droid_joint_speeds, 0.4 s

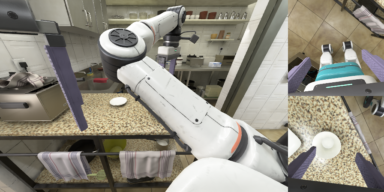R joints 119 -14 75 87 64 108 91, 380 -470 245, 6 -4 -100, -12 99 -4, 99. L joints 133 9 -76 85 -47 109 -90, 291 -9 302, 0 0 -100, 0 -100 0, 128. Torso joints 330. Camera 134 -65 409, 62 -63 -46, -71 -70 0

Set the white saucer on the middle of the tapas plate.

[-0.11, -0.08, 0.03, 0.12, 0.27, -0.16, -0.30, 0.22, 0.37, 0.31, -0.31, 0.11, 0.33, -0.04, -0.25, 0.00, -0.001]
